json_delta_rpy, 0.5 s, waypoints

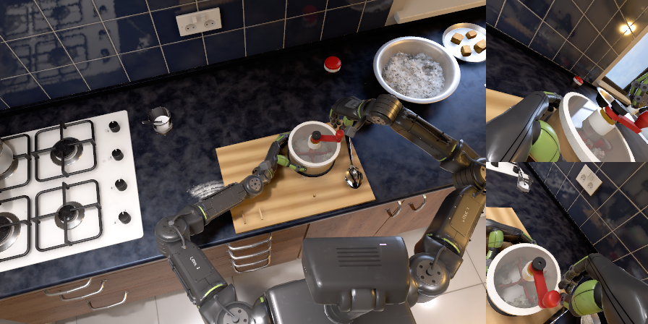R 544 -225 177, 1 0 -100, 91 41 1, 3, tips 14 38 124, 24 56 125, 6 57 125, -10 40 66, -22 39 59. L 550 -104 67, -1 -96 -26, -100 1 0, 96, tips 15 24 116, 21 -113 121, 4 -111 123, -12 -112 118, -27 -103 103. Base. Camera -39 186 1263, 44 -7 -89, -25 -97 -4

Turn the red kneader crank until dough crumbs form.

{"right": {"position": {"x": -69.0, "y": 23.9, "z": -0.3}, "rotation": {"roll": 0.0, "pitch": 0.5, "yaw": 0.1}, "grip": 0.05, "thumb": {"thumb_x": 1.1, "thumb_y": -1.1, "thumb_z": -0.1}, "index": {"index_x": -0.1, "index_y": 0.6, "index_z": 0.3}, "middle": {"middle_x": 0.0, "middle_y": 0.8, "middle_z": 0.8}, "ring": {"ring_x": 0.0, "ring_y": 0.0, "ring_z": 0.1}, "little": {"little_x": 0.2, "little_y": 0.0, "little_z": 0.1}}, "left": {"position": {"x": -0.1, "y": -1.7, "z": 0.2}, "rotation": {"roll": 0.0, "pitch": -0.1, "yaw": 0.0}, "thumb": {"thumb_x": 0.9, "thumb_y": -0.5, "thumb_z": 1.1}, "index": {"index_x": 0.0, "index_y": 8.0, "index_z": 3.0}, "middle": {"middle_x": 0.4, "middle_y": 2.4, "middle_z": 0.5}, "ring": {"ring_x": 0.0, "ring_y": -1.0, "ring_z": 0.0}, "little": {"little_x": -0.2, "little_y": -1.1, "little_z": -0.2}}, "base": {"forward": 0.0, "left": 0.1, "turn_left": 0.0}}
